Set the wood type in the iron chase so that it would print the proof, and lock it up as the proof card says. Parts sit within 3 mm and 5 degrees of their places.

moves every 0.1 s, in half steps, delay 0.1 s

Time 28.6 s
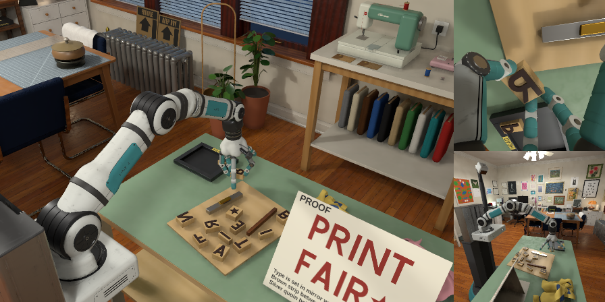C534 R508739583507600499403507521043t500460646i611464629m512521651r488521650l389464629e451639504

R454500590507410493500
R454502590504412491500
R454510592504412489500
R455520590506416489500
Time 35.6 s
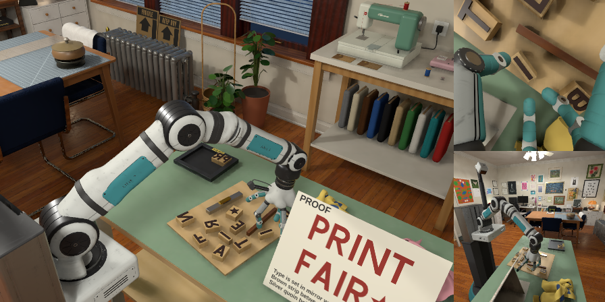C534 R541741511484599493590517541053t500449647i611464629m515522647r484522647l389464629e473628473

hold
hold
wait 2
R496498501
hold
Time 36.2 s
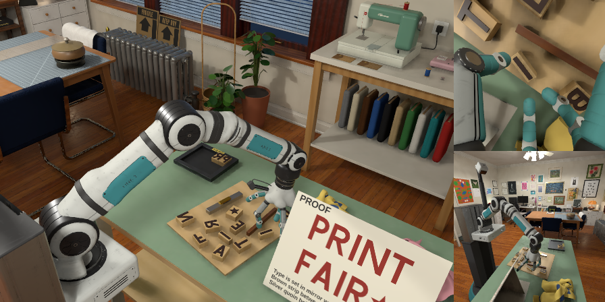C534 R541741511485599493590517541053t500449647i611464629m515522647r484522647l389464629e473628473

hold
hold
Rt500487500m497495501r504495501
hold
Rm496495501r504495501
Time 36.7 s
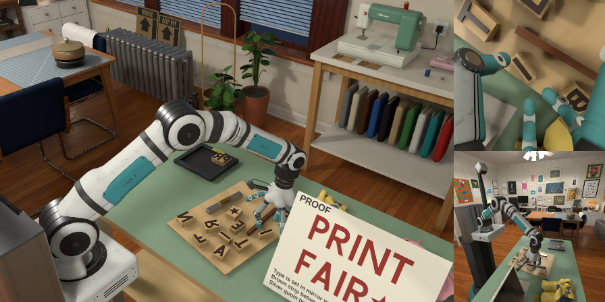C534 R540741512485599493590517541055t500443647i611464629m514520647r486520648l389464629e473628473

Rm496494500r504494499
Rm496494499r504494499
hold
Rm498497499r502497499
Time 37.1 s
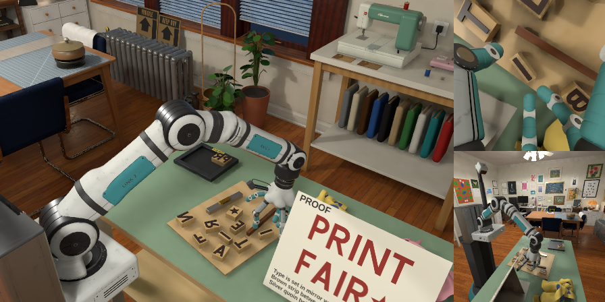C534 R540741512485599493590517541049t500437647i611464629m510513647r490514648l389464629e473628473

hold
hold
R500514498
R500528498500498500500
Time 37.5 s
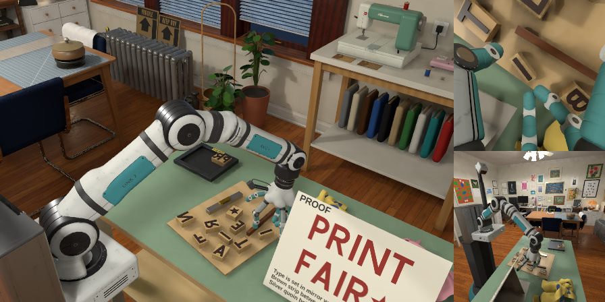C534 R540742512485599493590517541046t500437647i611464629m509512647r492512647l389464629e473629473

R500534498
R498532498
R498528498
R498518500
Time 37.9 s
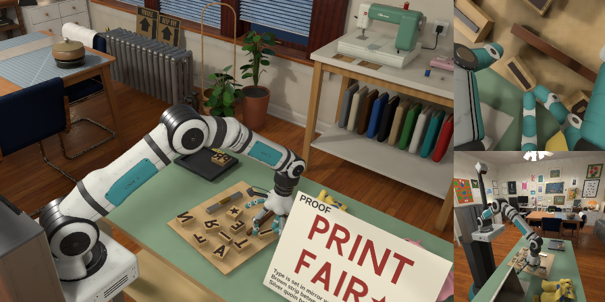C534 R540750512484599493589517542045t500437647i611464629m508512647r492512647l389464629e475632474

hold
R498500498
hold
hold
Rt500512500m499498500r501498500
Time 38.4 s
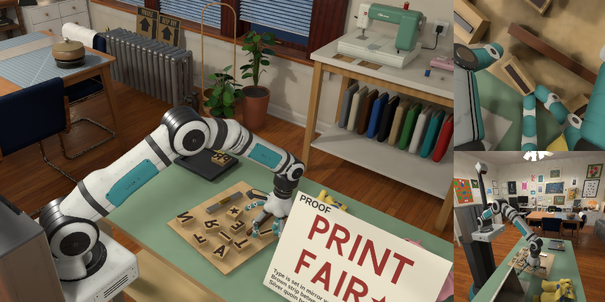C534 R540751512485599493589517542045t500437647i611464629m508512647r492512647l389464629e476633474

Rt500519500
hold
Rt500512499
Rt500516497m498497498r502497498
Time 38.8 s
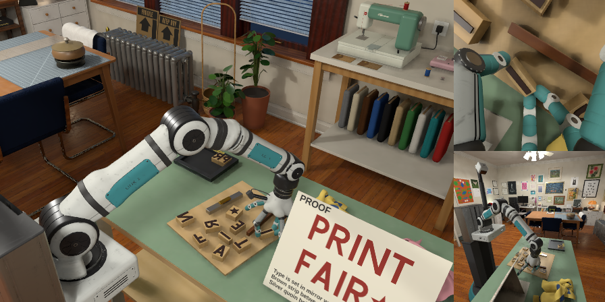C534 R540751512485599493589517542037t500449648i611464629m508512648r492512648l389464629e476633474

Rt500520495m498495497r502494497
Rt500524493m497492496r503492496
Rt500525492m497488495r503488495
Rt500526492m497486494r502486494
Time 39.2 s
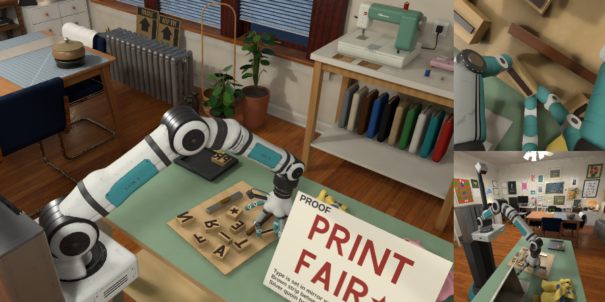C534 R540751512485599493589517542037t500453647i611464629m508514648r493514648l389464629e476633474

Rt500525492m499485493r501484493
hold
hold
R498488498
R498474498
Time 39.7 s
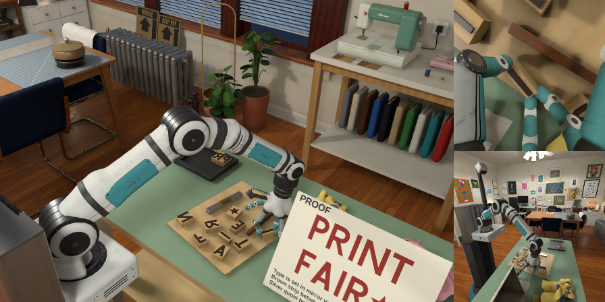C534 R540750512485599493589517542036t500453647i611464629m508514648r492514648l389464629e475632474

R498458498
R498452500500498498500
R494458511504486499500
R487468527506470501500
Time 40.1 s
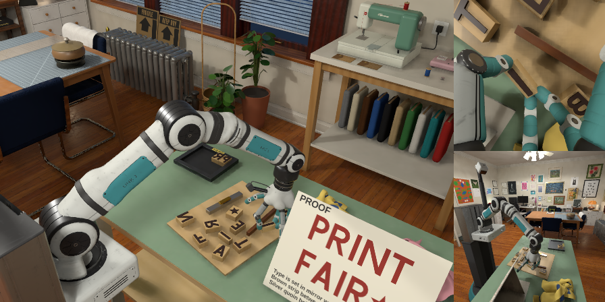C534 R540741513486599493587516546036t500453647i611464629m508514648r492514648l389464629e472627473

R475480553510442500500
R465492578516418499500
R459498589516406497500
R460500591516404497500
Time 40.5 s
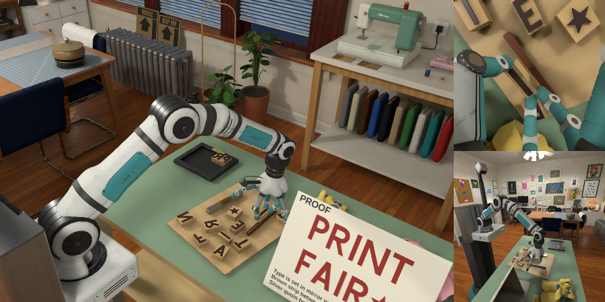C534 R533739528489599496549509586036t500453647i611464629m508514648r492514648l389464629e468626479

R458500591516404497500
R457500589513404495500
R459498589513402494500
R461496588511402494500
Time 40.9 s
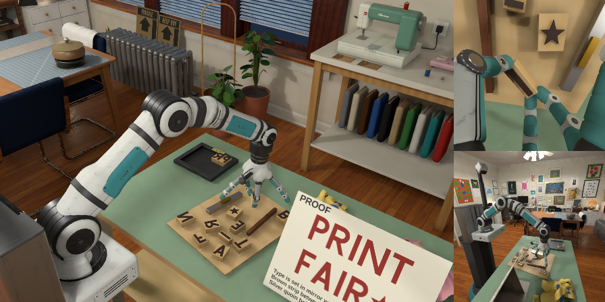C534 R524739548494600499478499598036t500453647i611464629m508514648r492514648l389464629e462628487

R463496588511404492500
R465496588509404492500
R465496586506404491500
R465500584506404491500
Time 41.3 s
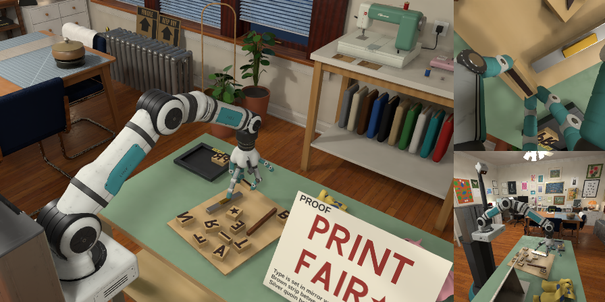C534 R516739568499600503418498557036t500453647i611464629m508514648r492514648l389464629e458632495

R463498586506404489500
R461498588504404489500
R461498588504402487500
R461500586501402486500
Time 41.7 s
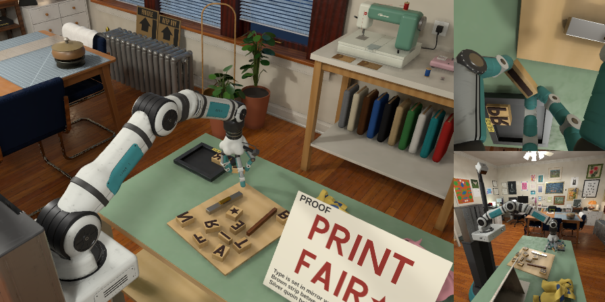C534 R508739588504600506401505487036t500453647i611464629m508514648r492514648l389464629e453640504

R461500586501404486500
R462500582499410486500
R474498560500432488500
R484496533501458494500
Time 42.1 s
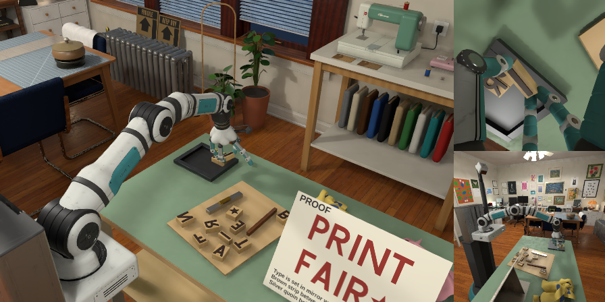C534 R500740605509599510430513430036t500453647i611464629m508514648r492514648l389464629e448650512

R492496512502480498500
R498498500
hold
hold
hold
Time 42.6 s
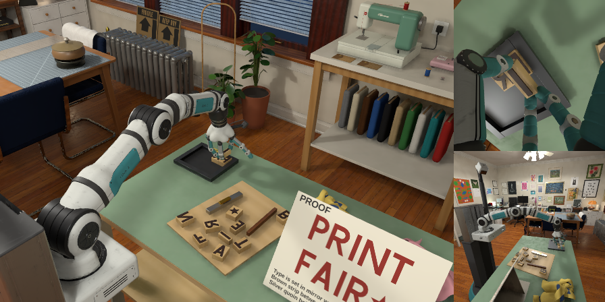C534 R499739607509599511436514424036t500453647i611464629m508514648r492514648l389464629e448652512

hold
R501496496
hold
R501496496
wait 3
B500504500
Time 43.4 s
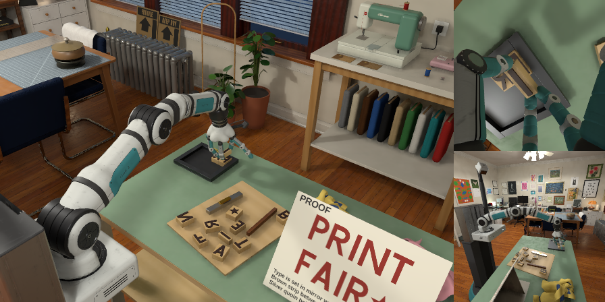C534 R499739607509599511436514424036t500453647i611464629m508514648r492514648l389464629e448651512

B501517500
B503532500
B504541500
B503540500
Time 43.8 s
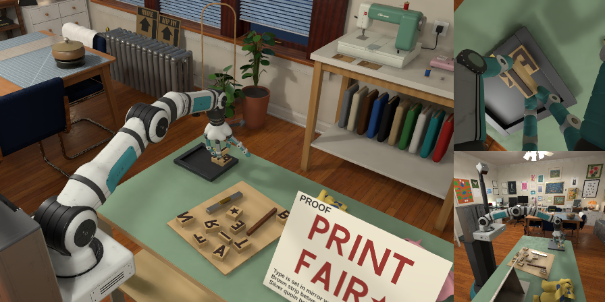C534 R493739613509599511436514424036t500453647i611464629m508514648r492514648l389464629e440651520

B502530500
B501513500
R506496491500500500500
hold
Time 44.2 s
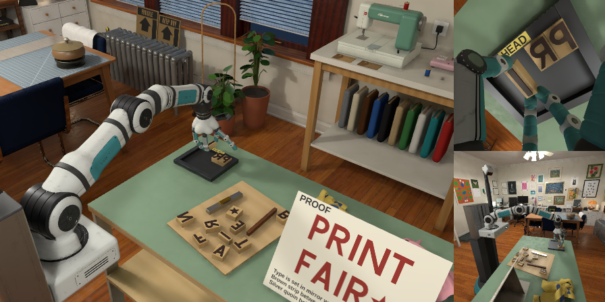C534 R485739621509599511436514424036t500453647i611464629m508514648r492514648l389464629e434651526

hold
R494498501
hold
hold
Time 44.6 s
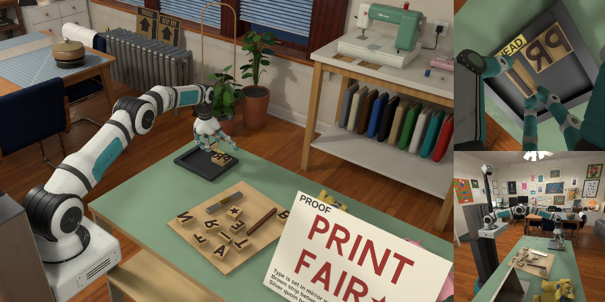C534 R485739620509599510436514424036t500453647i611464629m508514648r492514648l389464629e434652526

hold
R497510494506500497500
R493524495507500495500
R495532495506500497500
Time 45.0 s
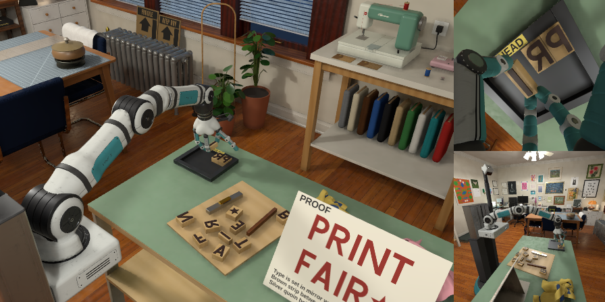C534 R485741620511599513436517425036t500453647i611464629m508514648r492514648l389464629e433649525

R499532496
R501530496
R501526496
R504522497
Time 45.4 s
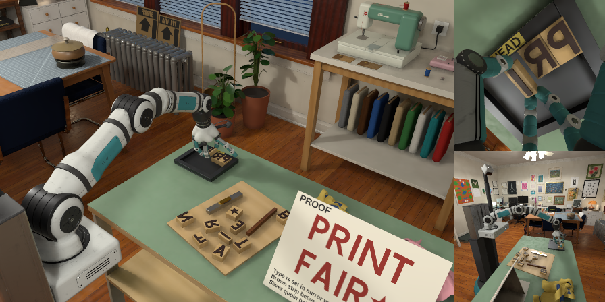C534 R485748620511598514437518425036t500453647i611464629m508514648r492514648l389464629e434651526

R506516499
R510510498
R510506498
R508500497
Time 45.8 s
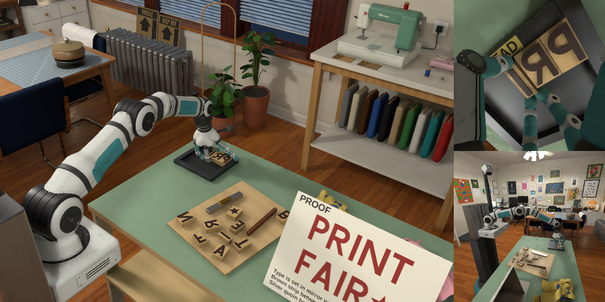C534 R486752620511598514437518425036t500453647i611464629m508514648r492514648l389464629e435655526

hold
hold
hold
Rt500489500m504505500r496505500
Rt500484499
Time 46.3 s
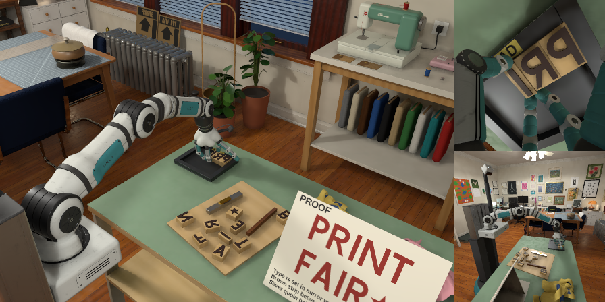C534 R487752620511598514437518425038t500453647i611464629m508514648r492514648l389464629e435655526

Rt500481499m504505500r496505500
R500498498t500491499m504506500r496505500
Rt500504501m504507501r496506500
Rt500510501m505507501r496507501
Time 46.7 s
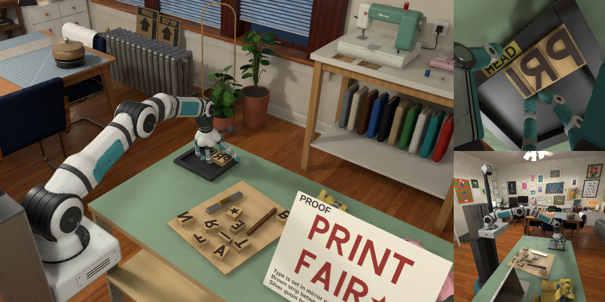C534 R487752620511598514437518425056t500438646i611464629m512520647r488519647l389464629e435655526

Rt500509501m505508502r495508502
Rm505507503r496507503
Rm501503503r499503503
Rm498497501r502498501
